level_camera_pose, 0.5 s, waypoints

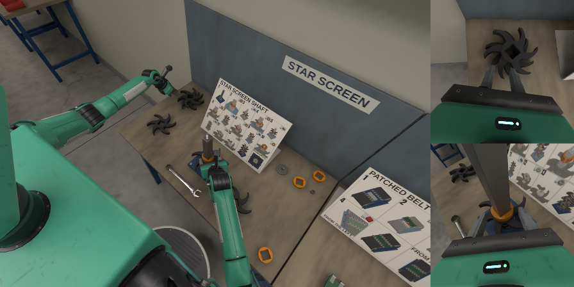R -13 849 472, -21 58 79, 97 -1 26, 72. L -208 869 924, 50 81 31, 55 -1 -84, 34. Base. Camera 956, 1 83 55, 100 -2 0
R497712368479558579597499526072 L448717481550581531555499416034 B500500500

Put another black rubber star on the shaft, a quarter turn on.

R507713341480566572596499527034 L448717481550581532555499416034
